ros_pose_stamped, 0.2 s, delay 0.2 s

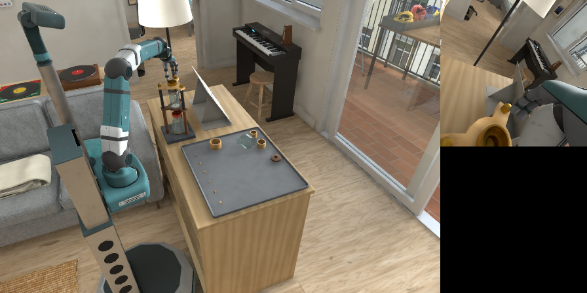R 497 443 385, 0 0 -100, 72 69 0, 67, tips 15 6 124, 21 88 126, 4 88 125. Base. Camera -37 -1041 1094, 38 69 -62, 86 -51 -4
pose: {position: {x: 0.4966, y: 0.4430, z: 0.3853}, orientation: {x: -0.391, y: -0.920, z: 0.000, w: 0.000}}
gripper: {position: 0.0667}
thumb: {thumb_x: 0.0150, thumb_y: 0.0061, thumb_z: 0.1245}
index: {index_x: 0.0210, index_y: 0.0878, index_z: 0.1255}
middle: {middle_x: 0.0039, middle_y: 0.0877, middle_z: 0.1255}
base: {forward: 0.0000, left: 0.0000, turn_left: 0.000}

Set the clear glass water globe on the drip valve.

pose: {position: {x: 0.4954, y: 0.4429, z: 0.4009}, orientation: {x: -0.391, y: -0.920, z: 0.000, w: 0.001}}
gripper: {position: 0.0718}
thumb: {thumb_x: 0.0150, thumb_y: 0.0031, thumb_z: 0.1245}
index: {index_x: 0.0210, index_y: 0.0905, index_z: 0.1255}
middle: {middle_x: 0.0039, middle_y: 0.0904, middle_z: 0.1255}
base: {forward: 0.0002, left: 0.0000, turn_left: 0.000}
